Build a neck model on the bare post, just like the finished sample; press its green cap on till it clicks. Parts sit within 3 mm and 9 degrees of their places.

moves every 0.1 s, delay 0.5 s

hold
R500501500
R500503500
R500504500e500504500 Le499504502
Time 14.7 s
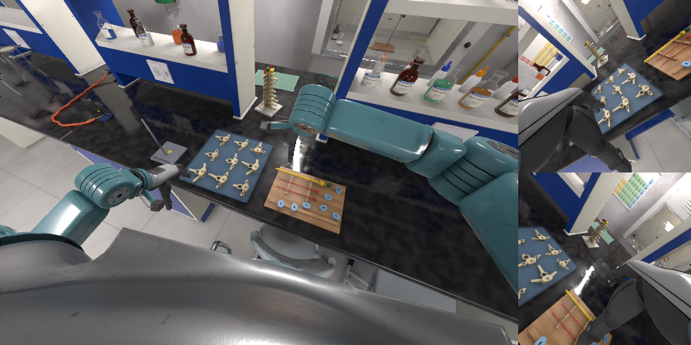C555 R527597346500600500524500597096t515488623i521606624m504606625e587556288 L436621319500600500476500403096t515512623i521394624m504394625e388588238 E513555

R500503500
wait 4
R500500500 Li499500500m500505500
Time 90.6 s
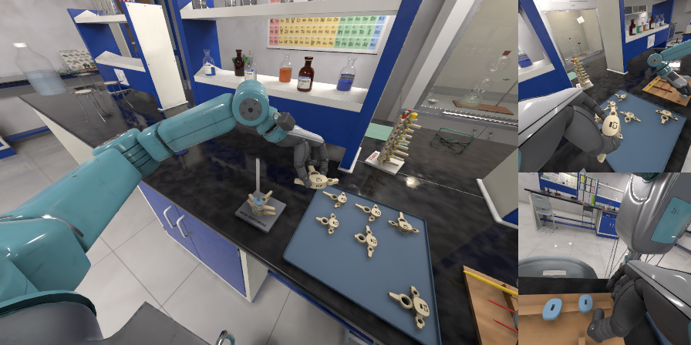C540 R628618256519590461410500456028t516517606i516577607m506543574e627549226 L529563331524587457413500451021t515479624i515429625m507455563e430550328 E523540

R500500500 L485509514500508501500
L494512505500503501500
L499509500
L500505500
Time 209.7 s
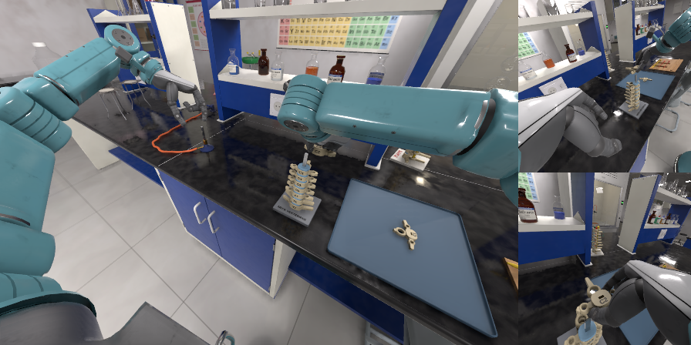C540 R542562351496584554600500507019t515523624i515570625m507545563e572521276 L453550373525588460414500448029t515483625i515423626m506457574e403530317 E523540

R486501504
R493502502501500501500e495507503
R497504501501500501500e500510503
R500506501
R501507500
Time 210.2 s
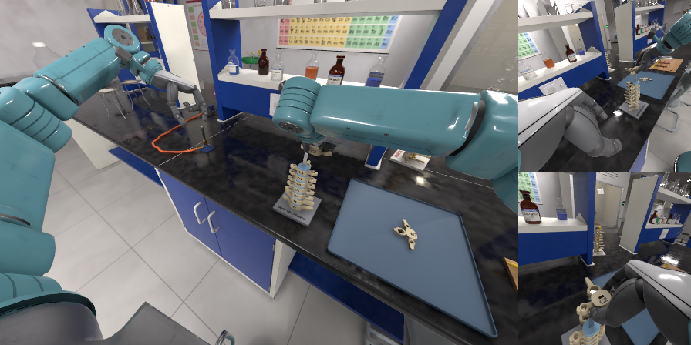C540 R537562353495583556600500508019t515523624i515570625m507545563e568522277 L453550373524588460414500448029t515483625i515423626m506457574e403530317 E523540

R500505500
R500502500t502510498
R500500500
hold
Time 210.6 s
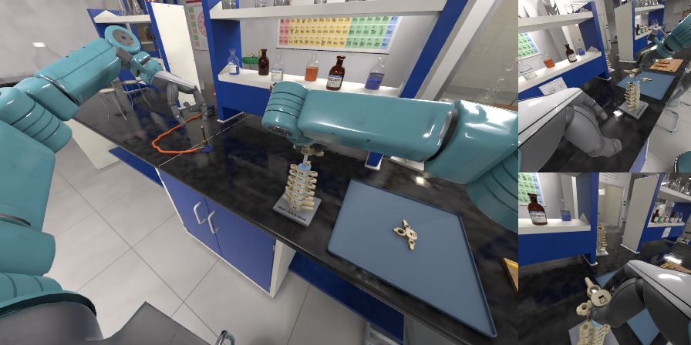C540 R534564354494582558600501509019t515523624i515570625m507545563e567525279 L453550373524588460414500448029t515483625i515423626m506457574e403530317 E523540

R500501500
R500510500
R500519500e501516503
R500522500e502520503
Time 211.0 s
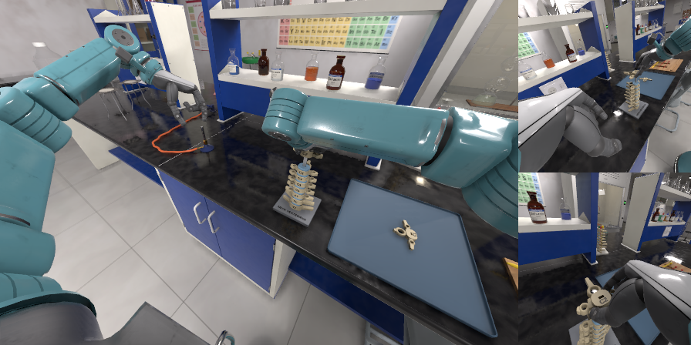C540 R535565354494581558600501509019t516523624i515570625m507545563e568526279 L453550373525588460414500448029t515483625i515423626m506457574e403530317 E523540

R499519500501500500500e502518502
R499514500e501511501
R499509500
hold
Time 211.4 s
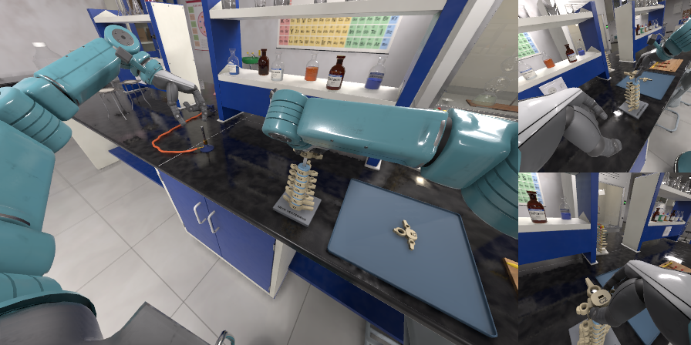C540 R535568354494581558600501509019t516523624i515570625m507545563e568529279 L453550373525588460414500448029t515483625i515423626m506457574e403530317 E523540

R500502500
hold
hold
Rt500505499i500495499 L508501497500498500500
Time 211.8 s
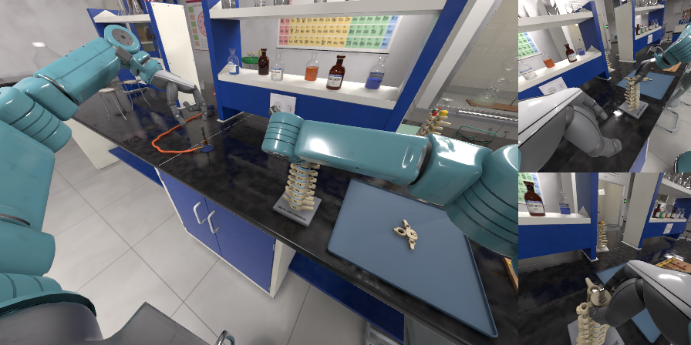C540 R534575354494581558600501509019t516523624i515570625m507545563e568534280 L453550373524588460414500448029t515483625i515423626m506457574e403530317 E523540

R500500500t499500500i499500500 L518501494500495500500
Rt500499500i500501500 L532501488500490500500
R500499500t500498500i501502500 L546502482500486500500
R500492498t500498500i501502500 L557502477500483499500
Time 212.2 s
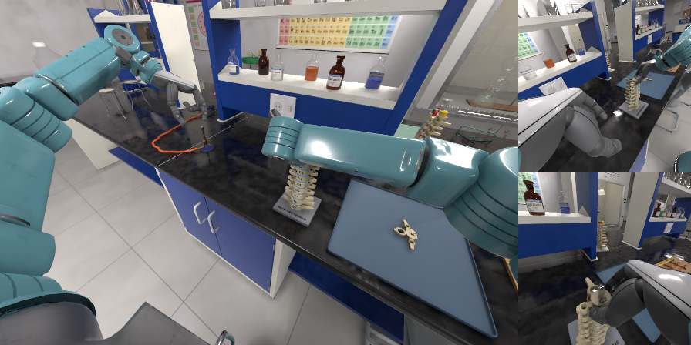C540 R534576354494581559600501509019t516523624i515570625m507545563e568534280 L453550373525588460414500448029t515483625i515423626m506457574e403530317 E523540

R502484494t500497500i500502500 L563501476500482499500e497494496
R509480480499499500500t500495500i500504500m500499504 L564499474500482499500
R520481467499497499500t499496500m500498507 L564499473500481498500
R541487470498494499500m500498507e554489480 L564500473500481498500
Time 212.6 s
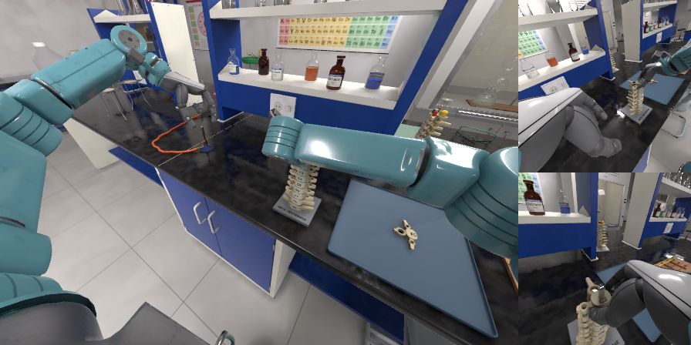C540 R534575353494581558600501509022t516522624i515572625m507545563e569534280 L466551368529588463422500437029t515483625i515423626m506457574e399531313 E523540

R560492481497491499500m500500506e563490471 L565502474500482499500
R568495487495489499500m500501504 L565505474500481499500
R567496489495488499500m500501503 L564510474499480499500
R567496490496488498500 L560515475499480499500e559480516
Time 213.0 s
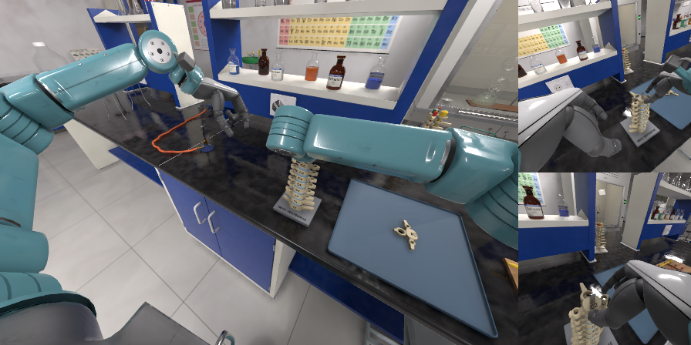C540 R538568345494581558599500511027t516517624i516576626m507543567e577530277 L493551358538588473442500419029t515483625i515423626m506457574e401528314 E523540

R568497490496488498500e548501449 L557522477500479499500
R569497489496488499500e541502447 L554530479501479498500
R568497487496488499500e534504448 L550538480500480498500
R566501484496488498500e528509449 L546547481500480499500
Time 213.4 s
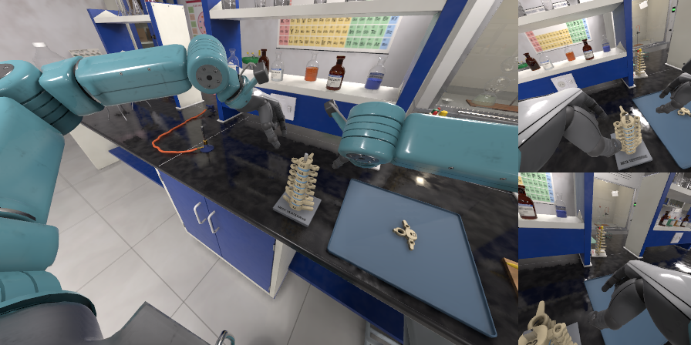C540 R564566338486584552597500526029t515517624i516577626m507543573e603528262 L521553347545588484466500406029t515483625i515423626m506457574e418519321 E523540

R565504482497487498500m500500501e522509451 L543552482500480499500
R564507480497487498500 L541554482500481499500
R563511477496487497500 L539554482501482499500e564548486
R559517473496487497500 L537553483501482499500e557566481
